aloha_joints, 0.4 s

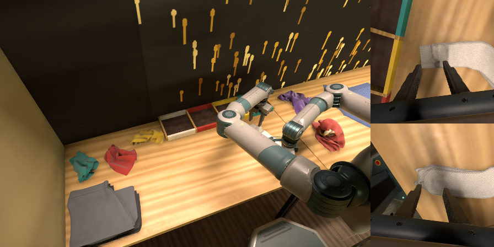R joints 76 10 -100 119 77 -90 55, 380 20 56, -7 -10 -99, 83 -56 0, 52. L joints 80 16 -90 82 81 -79 0, 668 8 91, 5 -11 -99, -92 -40 0, 52. Torso joints 740. Base. Camera -63 739 1097, 64 -24 -73, -37 -93 -1
[1.395, 0.287, -1.575, 1.430, 1.408, -1.370, -0.006, 0.41, 1.323, 0.169, -1.740, 2.076, 1.347, -1.576, 0.961, 0.41, 0.740, 0.000, 0.000, 0.000]

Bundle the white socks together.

[1.460, 0.426, -1.546, 1.617, 1.460, -1.512, 0.332, 0.41, 1.332, 0.230, -1.731, 2.109, 1.293, -1.540, 0.919, 0.41, 0.740, 0.000, 0.000, 0.000]
